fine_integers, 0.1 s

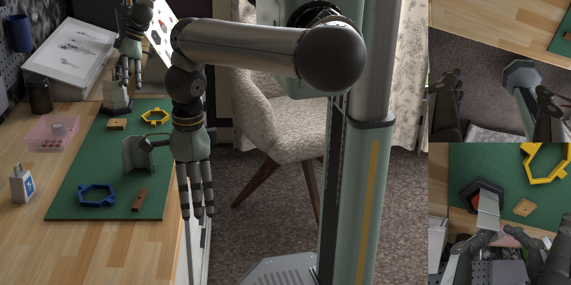R 517 -494 125, 40 22 -89, -35 93 7, 12, tips 0 -16 145, 23 102 129, 0 14 147, -23 102 130. L 379 340 215, 0 0 -100, 0 -100 0, 126, tips 0 76 145, 23 -74 147, 0 -74 147, -23 -74 147. Base. Camera 470 1270 841, -13 -86 -49, -99 17 -3
51650,-49422,12506,-4526,26432,2093,1196,0,-1568,14483,2303,10233,12945,0,1398,14653,-2303,10160,13015,37860,33988,21548,-31405,-8,48,12610,0,7574,14486,2303,-7408,14653,0,-7408,14653,-2303,-7408,14653,0,0,0

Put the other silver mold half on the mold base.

51653,-49392,12554,-4526,26432,2092,1206,0,-1521,14412,2303,10249,12948,0,1392,14686,-2303,10183,13003,37860,33978,21550,-31413,-7,31,12610,0,7575,14485,2303,-7408,14653,0,-7408,14653,-2303,-7408,14653,3,3,1
